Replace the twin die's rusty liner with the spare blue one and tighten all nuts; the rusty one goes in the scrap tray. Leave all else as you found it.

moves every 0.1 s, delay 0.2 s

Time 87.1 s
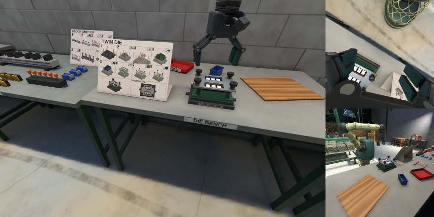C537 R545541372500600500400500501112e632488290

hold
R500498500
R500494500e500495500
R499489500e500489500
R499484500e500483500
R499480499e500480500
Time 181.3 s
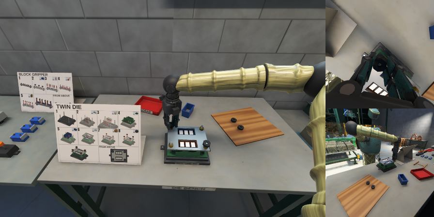C537 R512628389500600500578500562031e620546344

R499500500500480500500
hold
hold
R499500500500500500514
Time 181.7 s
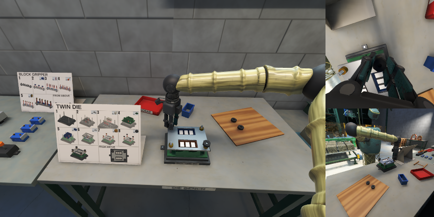C537 R512628389500600500559500581031e621547344

hold
hold
hold
R500499500500504500500
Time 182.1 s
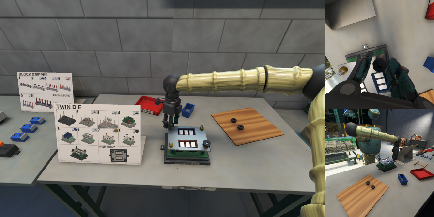C537 R512628389500600500559500581045e621547344

R500500500500522500500e500499500
R499500500500542500500
R499500500500551500500e498493499
R500499500500553500500
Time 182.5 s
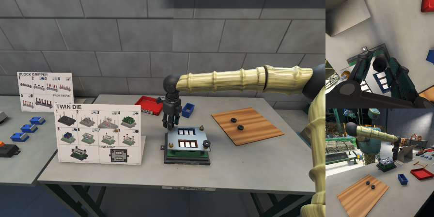C537 R512629389500600500587500550045e620546344

R500499499500553500500e498492499
R500499499500553500500
R499501500500552500500e497492499
R499500500500552500500
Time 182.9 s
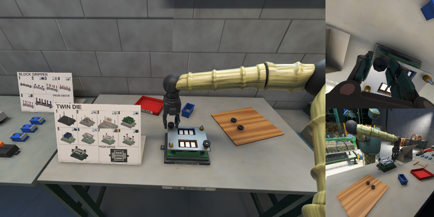C537 R512628389500600500597500474045e619542344

R500500500500553500500e496491499
R500498500500553500500e497491499
R500499500500553500500
R500500500500552500500e496489498
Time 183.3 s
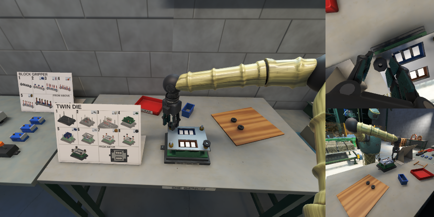C537 R512628389500600500550500413045e618538343

R499500500500552500500
R500500499500553500500e495488498
R500499500500553499500e495489499
R500500500500552500500
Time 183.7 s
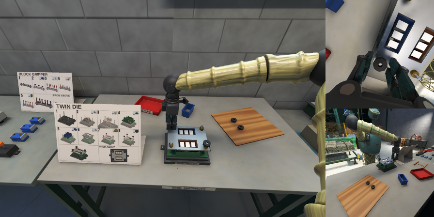C537 R512628389500600500473500404045e616533342

R499500500500552500500e493486498
R500500499500553500500e493487497
R500499500500553500500e493486497
R500499500500553500500e492485497
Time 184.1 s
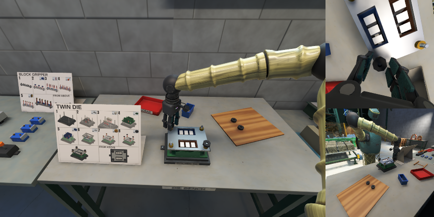C537 R512628389500600500413500451045e613527341

R499499500500552500500
R500500499500552500500e490484497
R500499500500553500500e491484496
R500500500500553500500e488483496
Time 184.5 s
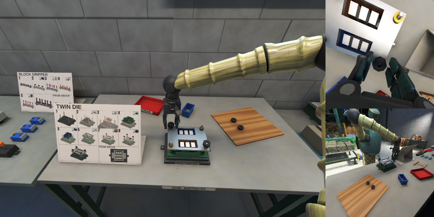C537 R512628389500600500401500517045e609520340

R500500500500552500500e487482496
R499500500500553500500e486481495
R500499499500554500500e484480494
R500499500500543500500
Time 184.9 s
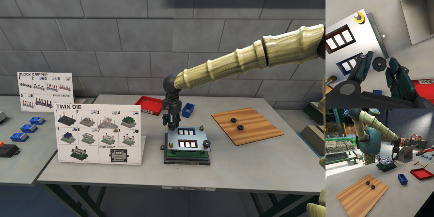C537 R512628389500600500443500582045e603512338

R500499500500528500475
R500500500500514500500e496495499
hold
R500500500500501500500
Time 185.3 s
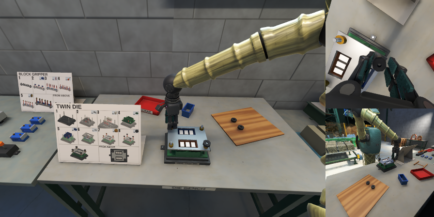C537 R512628389500600500486500599031e599507337

R499500500500499500500
R499500500500481500500e506508503
R499500500500460500500e514517505
R499500500500448500500e517522506
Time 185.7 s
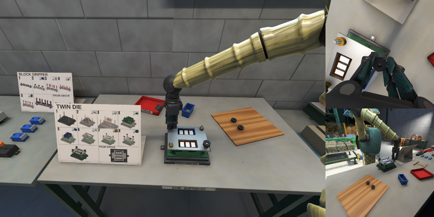C537 R512628389500600500476500597031e600508337

R499500500500445500500
R499500500500445500500e515522506
R499500500500445500500
R499500500500445500500e512520505
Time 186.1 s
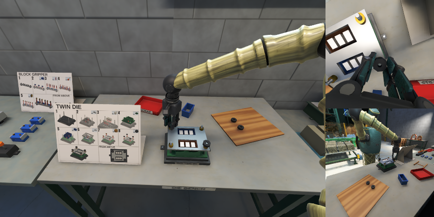C537 R512628389500600500410500544031e607516339

R499500500500445500500
R499500501499446500500e510519504
R499500500499447500500
R499500500500448500500e508517504
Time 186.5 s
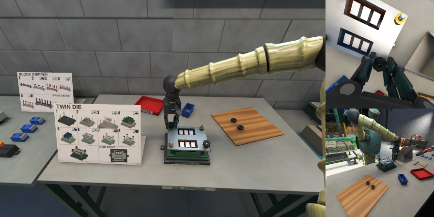C537 R512628389500600500403500475031e611524341

R499500500500448500500
R499500500500448500500e507516503
R499500500500448500500
R499500501500448500500e507514502
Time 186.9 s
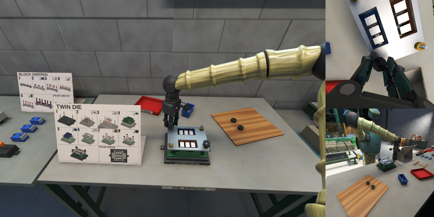C537 R512628389500600500457500410030e614530342

R499500500500448500500
R499500501499449500500e504513503
R499500500500449500500e506514502
R499500500500448500500
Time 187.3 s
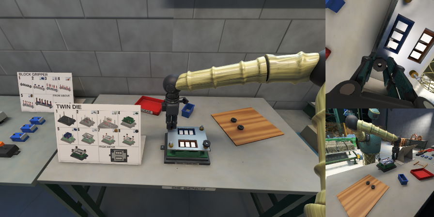C537 R512628389500600500523500403030e617535343

R499500501499448500500e504512502
R499500500499448500500
R499500501499448500500e504512502
R499500500500449500500
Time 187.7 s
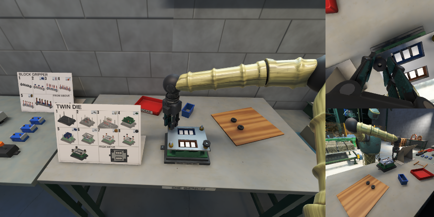C537 R512628389500600500585500447030e619540343

R499500500500449500500e502511502
R498500500500448500500
R498500501500448500500e502510502
R498500500500448500500e502511502
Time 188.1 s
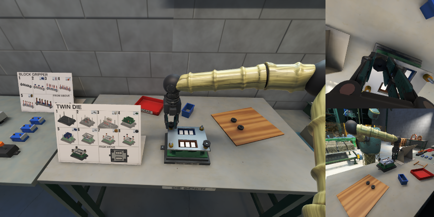C537 R512628389500600500595500530030e620544344

R499500500500449500500
R499500500500462500500e501506501
R499500500500482500500
hold
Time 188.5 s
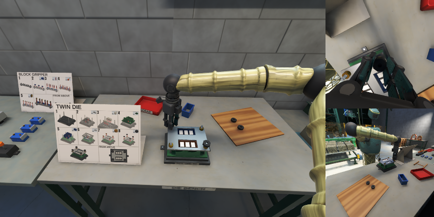C537 R512628389500600500562500578030e621548344

hold
R498500500500501500514
hold
hold
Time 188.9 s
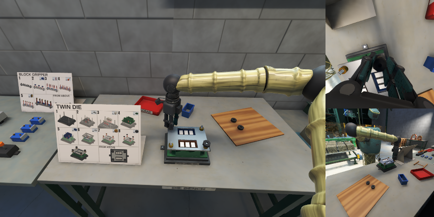C537 R512628389500600500559500581041e621548344

R500500500
R501500500500505500500
R500500500500523500500e498497500
R500499500500541500500e499495499
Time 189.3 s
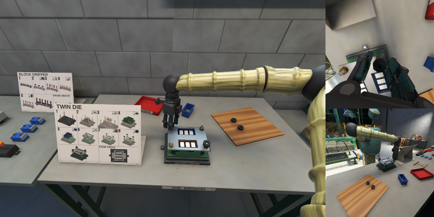C537 R512628389500600500561500579045e621548344

R500499500500549500500
R500499500500551500500e497491499
R499500499500551500500e496493500
R499500499500551500500e498493499
